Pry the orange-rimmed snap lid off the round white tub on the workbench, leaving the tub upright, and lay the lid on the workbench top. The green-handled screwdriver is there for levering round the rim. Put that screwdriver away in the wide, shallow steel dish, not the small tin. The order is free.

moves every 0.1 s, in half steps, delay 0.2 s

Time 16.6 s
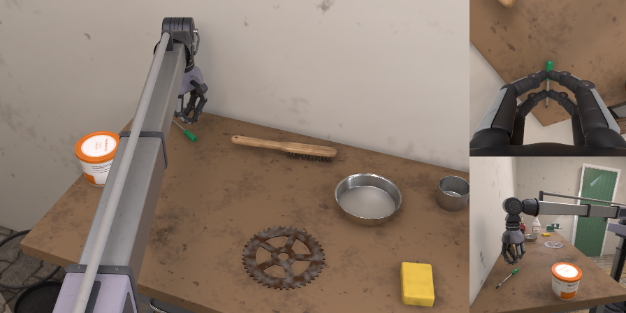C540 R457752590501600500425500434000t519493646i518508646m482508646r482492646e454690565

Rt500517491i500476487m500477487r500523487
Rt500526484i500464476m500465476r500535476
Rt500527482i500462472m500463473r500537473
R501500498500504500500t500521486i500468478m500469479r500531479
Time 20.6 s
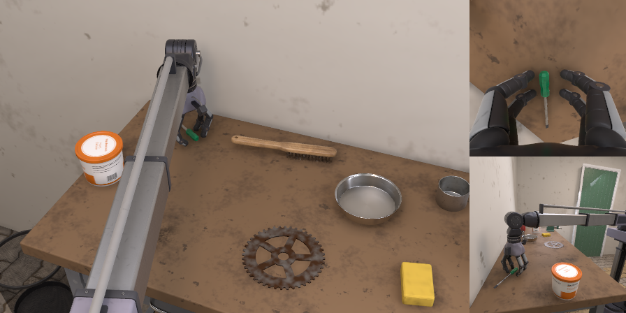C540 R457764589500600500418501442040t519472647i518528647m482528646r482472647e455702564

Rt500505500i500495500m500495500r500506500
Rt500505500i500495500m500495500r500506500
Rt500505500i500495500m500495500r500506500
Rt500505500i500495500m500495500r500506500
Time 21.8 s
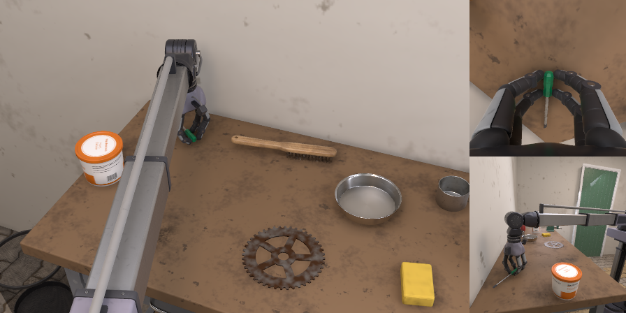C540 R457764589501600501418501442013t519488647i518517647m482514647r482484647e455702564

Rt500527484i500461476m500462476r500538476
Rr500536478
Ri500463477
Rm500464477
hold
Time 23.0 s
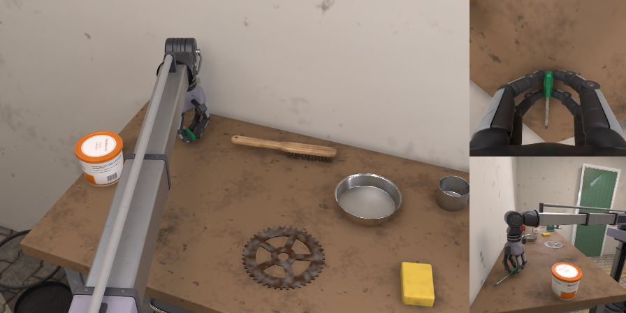C540 R457761589501600500418501442009t519489646i518515646m482512646r482487646e455699564

R500442500e500454500
R500440500e500454500
R500444500e500454500
R500458500e500458500
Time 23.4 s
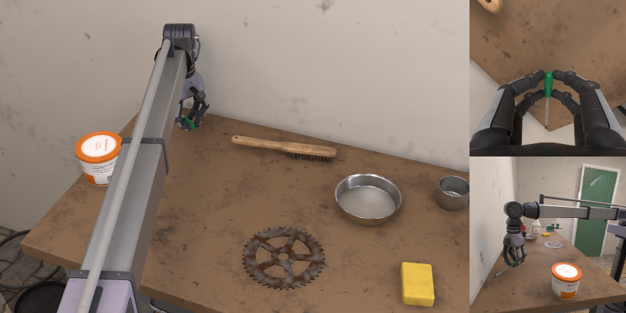C540 R457751589501600500418501442009t519489646i518515646m482512646r482487646e455689564

R500476500
hold
hold
R498502477502492501500
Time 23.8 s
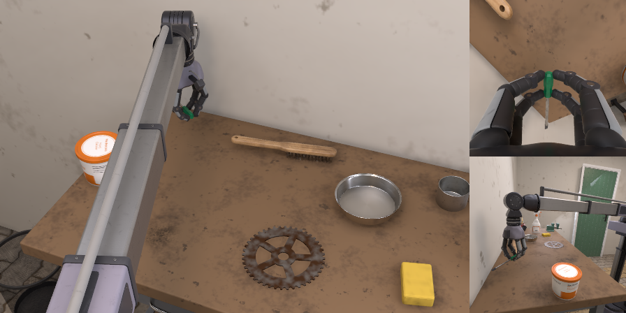C540 R457745589501600500418501442009t519489646i518515646m482512646r482487646e455683564

R497500453502484501500
R498498434502478501500
R499500425502472501500
R500500419502468504500
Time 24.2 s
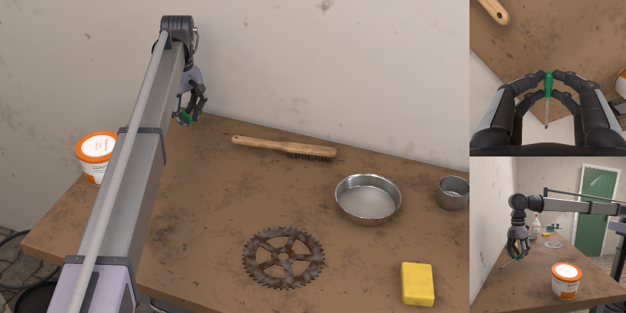C540 R456745581500600501424501435009t519489646i518515646m482512646r482487646e455684555

R500500416502466504500
R501500415502464504500
R498500420502462504500
R491498430502462504500
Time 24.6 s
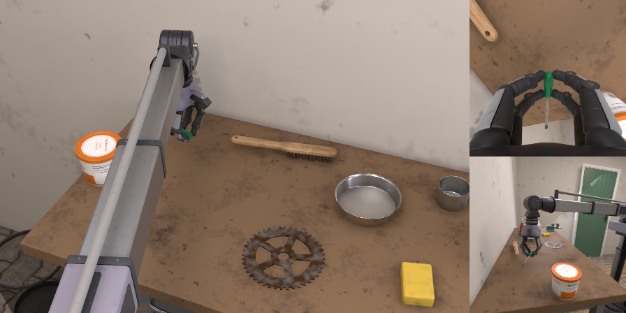C540 R456745563497600503443500418009t519489646i518515646m482512646r482487646e456684537

R481498442501464503500
R476500468501476503500
R477500487
R487500498500496500500
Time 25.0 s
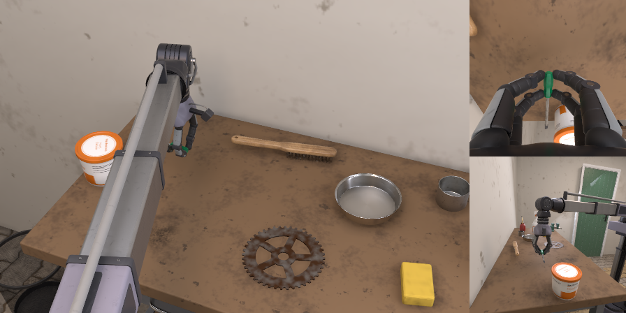C540 R453745551494600503464501407009t519489646i518515646m482512646r482487646e454684525

hold
hold
hold
R483502508495502492500
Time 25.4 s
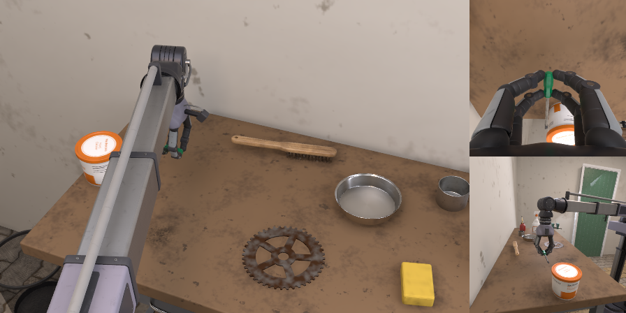C540 R451745551494600503465501406009t519489646i518515646m482512646r482487646e453684525

R466502516492502483500
R455500521492500476500
R456496519492500476500
R455496518493500481500
R459498516496500488500
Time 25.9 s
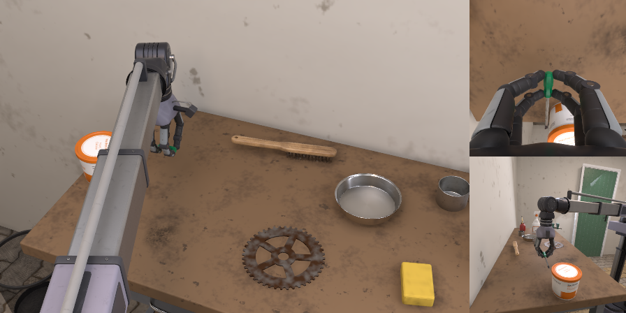C540 R446745554504600499465500406009t519489646i518515646m482512646r482487646e443684530

R461498513498500492500
R462496511497500493500
R466498509
R474498507499500497500t500525486r500535480
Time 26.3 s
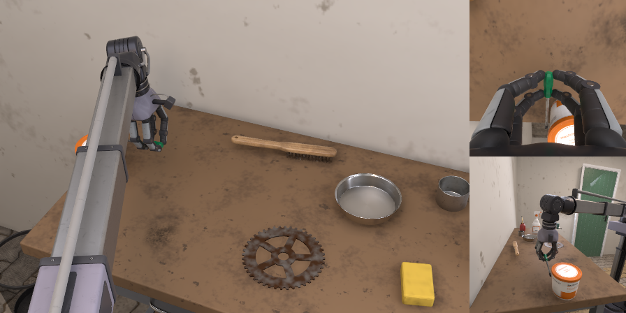C540 R436744557515599495465501406009t519489646i518515646m482512646r482487646e426684536

R481498504
R480500506
R480502506
R483500503
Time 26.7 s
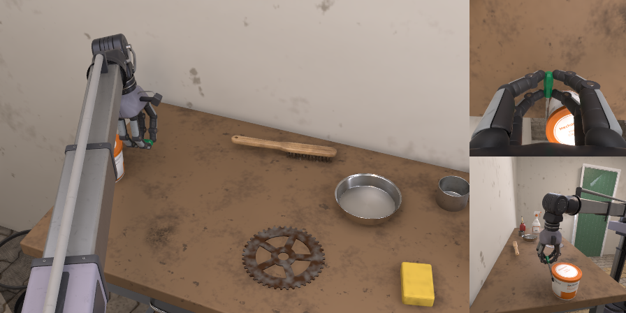C540 R431744559517598494465501406009t519489646i518515646m482512646r482487646e421684538

R492500502501500506500
R500502500502500511500
R504504498505498515500
R504504498506498513500
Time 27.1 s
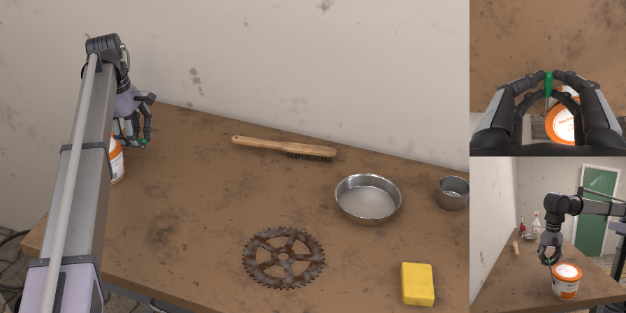C540 R428744560515599495465500406009t519489646i518515646m482512646r482487646e421684538

R503502499506500513500
R500502500506500513500i500462476r500536478
R501502498504500512500
R503500499503498509500
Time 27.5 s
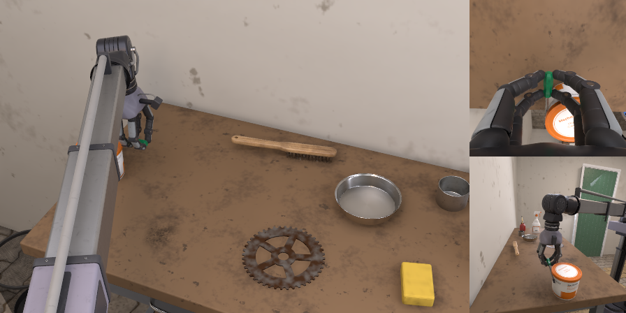C540 R429745560507600498465501406009t519489646i518515646m482512646r482487646e426684536

R503500499502498508500
R503498499503500507500
R501498498503500507500
hold
